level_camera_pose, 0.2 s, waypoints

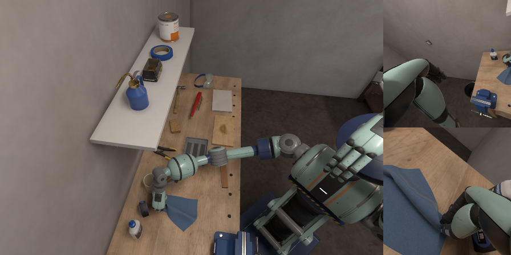R -146 1112 404, 2 98 20, -15 20 -97, 0, tips 15 41 124, 23 50 126, 5 50 126, -12 47 122. L 378 451 281, 0 100 0, 81 0 59, 96, tips 15 12 123, 21 -106 124, 4 -106 125, -13 -107 122. Camera 1144, 0 76 64, 100 0 0
R464778351502598520485520403000t500500500i500500500m500500500r500500500 L594613320500600500581500559096t500500500i500500500m500500500r500500500

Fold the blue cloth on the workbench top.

R464779351502598520485520403000t505537479i495476487m500487493r500501500
